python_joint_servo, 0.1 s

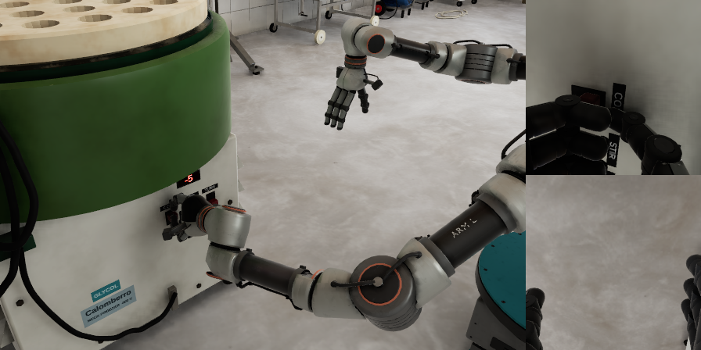R joints 81 -2 -68 65 71 -106 -27, 670 23 473, 0 0 -100, 0 100 0, 126, tips 0 -75 145, 23 74 147, 0 74 147, -23 74 147. L joints 22 53 -18 62 -69 17 -58, 735 596 381, 95 -5 -31, 31 -1 95, 0, tips 0 0 145, 23 -11 109, 0 -11 108, -23 -11 108. Torso joints 156. Camera -82 1077 1020, 63 -59 -51, -68 -73 0
right.servo_j([1.408, -0.038, -1.184, 1.132, 1.245, -1.848, -0.479])
right.gripper.move(0.126)
right.move_thumb(0.000, -0.075, 0.145)
right.move_index(0.023, 0.074, 0.147)
right.move_middle(0.000, 0.074, 0.147)
right.move_ring(-0.023, 0.074, 0.147)
left.servo_j([0.389, 0.919, -0.323, 1.085, -1.210, 0.298, -1.011])
left.gripper.move(0.000)
left.move_thumb(0.000, 0.000, 0.145)
left.move_index(0.023, -0.011, 0.109)
left.move_middle(0.000, -0.011, 0.108)
left.move_ring(-0.023, -0.011, 0.108)
torso.move(0.156)

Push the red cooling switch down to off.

left.servo_j([0.389, 0.907, -0.310, 1.069, -1.203, 0.303, -1.035])
left.move_thumb(0.000, -0.001, 0.145)
left.move_index(0.023, -0.012, 0.109)
left.move_middle(0.000, -0.012, 0.109)
left.move_ring(-0.023, -0.012, 0.108)
